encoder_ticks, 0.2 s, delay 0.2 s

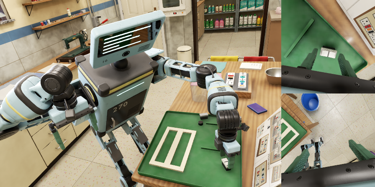R joints 164 68 -96 111 -60 115 -130, 380 -359 337, 0 0 -100, 0 -100 0, 110. L joints 120 13 -98 59 93 -83 -76, 639 99 50, 1 1 -100, 85 -52 0, 58. Torso joints 366. Base. Camera 972 -484 757, -73 49 -48, 62 77 -16
3912,2819,955,3316,1363,3360,565,110,3410,2191,938,2714,3104,1099,1188,58,366,0,0,2048

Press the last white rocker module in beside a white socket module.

3912,2819,955,3316,1363,3360,565,110,3398,2188,937,2710,3096,1109,1186,58,366,0,0,2048
